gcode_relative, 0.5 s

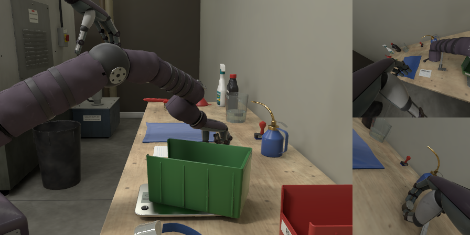R 843 -252 22, 24 -9 -97, 91 -31 26, 20, tips 15 24 139, 24 59 140, 6 60 140, -9 36 58, -23 35 52. L 486 -65 387, 0 0 -100, -100 0 0, 114, tips 15 24 137, 21 -109 141, 4 -109 141, -13 -110 136, -28 -111 118. Camera -44 -901 411, 70 68 -23, 69 -72 0

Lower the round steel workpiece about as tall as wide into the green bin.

T1 G91 G1 X-0.2 Y-0.6 Z24.3 A0.0 B0.0 C0.0 S6.0
